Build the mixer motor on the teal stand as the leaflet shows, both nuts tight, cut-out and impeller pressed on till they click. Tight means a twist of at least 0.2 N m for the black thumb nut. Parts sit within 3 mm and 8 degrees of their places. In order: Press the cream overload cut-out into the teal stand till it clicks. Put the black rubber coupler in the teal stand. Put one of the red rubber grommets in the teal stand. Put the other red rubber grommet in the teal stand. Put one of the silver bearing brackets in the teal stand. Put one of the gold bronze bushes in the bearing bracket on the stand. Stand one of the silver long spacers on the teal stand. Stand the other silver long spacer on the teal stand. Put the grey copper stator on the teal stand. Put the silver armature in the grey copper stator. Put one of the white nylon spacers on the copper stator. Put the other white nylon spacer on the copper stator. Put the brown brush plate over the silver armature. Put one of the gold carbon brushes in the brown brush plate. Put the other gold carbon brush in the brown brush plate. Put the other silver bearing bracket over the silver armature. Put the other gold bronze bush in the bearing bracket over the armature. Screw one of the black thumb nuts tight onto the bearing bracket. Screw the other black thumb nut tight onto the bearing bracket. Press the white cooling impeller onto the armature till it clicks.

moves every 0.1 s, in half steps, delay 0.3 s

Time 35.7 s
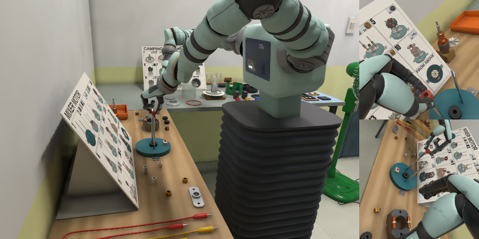C521 R489564520500600500472500404081t513490603i518589604m503590605e521524610 L480574453505594534599500487004t513474605i513450606m505463557e538488388

hold
L502504498
L502514498
L502528500
L502542500
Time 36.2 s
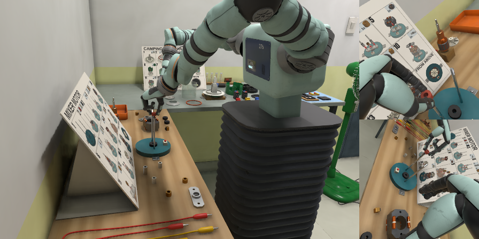C521 R489564520500600500472500404081t513490603i518589604m503590605e521524610 L480575453505594534599500487004t513474605i513450606m505463557e538489388

L502550498
L502552498t502494498
L502554500e485552501
L502554500
L502554500
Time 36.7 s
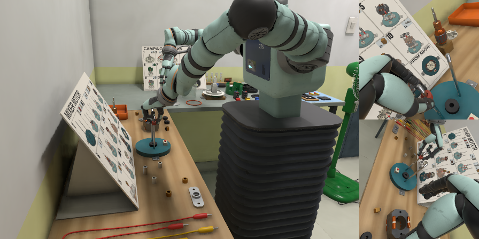C521 R489564520500600500472500404081t513490603i518589604m503590605e521524610 L480583453505594534599500487004t513474605i513450606m505463557e536499386

L502552500
L502546498
L502536500
L502522500
L502510500t500496499i500503499
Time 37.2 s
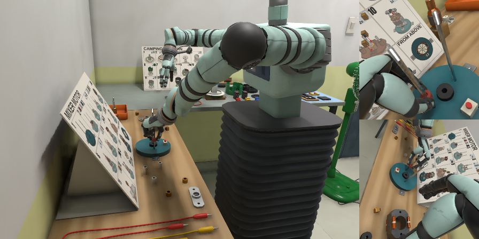C521 R489564520500600500472500404081t513490603i518589604m503590605e521524610 L480600453505594534599500487004t514474604i513451606m505463557e533514386

Lt500499500i500501500
Lt500501500i500499500
Lt500501500
Lt500502500i500498500
L502498498t500502500i500497500
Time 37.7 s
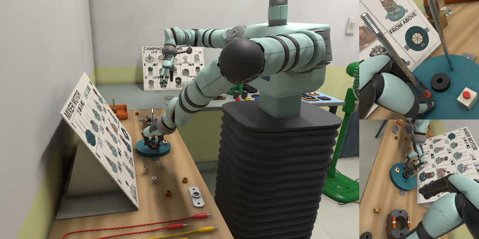C521 R489564520500600500472500404081t513490603i518589604m503590605e521524610 L480606453505594534599500487005t514474604i513450606m505463557e533520386

Lt500504500i499495500
Lt500503500
Lt501500500i499496500
Li500497500
L502496500t500498500
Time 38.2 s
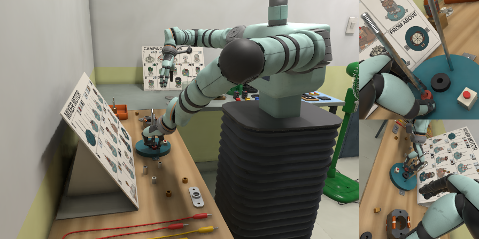C521 R489564520500600500472500404081t513490603i518589604m503590605e521524610 L480606453504594534599500487009t513477605i513447606m505463557e533520385

L502488500t500499500
L502478500i500498500m500500501
L502472498t499500500i500500499m500500502
L502474498
L502482500i500501500m500500502
